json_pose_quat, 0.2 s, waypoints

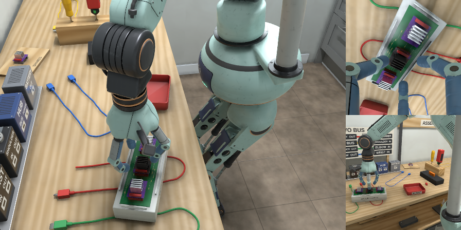R 325 424 936, 0 0 -100, 95 -31 0, 52, tips 0 -35 146, 29 17 146, -29 17 146. Base. Camera 333 843 1444, -14 -71 -69, -98 19 0
{"arm": {"position": [0.325, 0.424, 0.936], "rotation": [0.001, 0.809, 0.588, -0.001], "gripper": 0.052, "thumb": [0.000, -0.035, 0.146], "index": [0.029, 0.017, 0.146], "middle": [-0.029, 0.017, 0.146]}, "base": [0.000, 0.000, 0.000]}

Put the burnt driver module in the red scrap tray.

{"arm": {"position": [0.325, 0.425, 0.923], "gripper": 0.057, "thumb": [0.000, -0.037, 0.147], "index": [0.032, 0.019, 0.146], "middle": [-0.032, 0.018, 0.147]}}
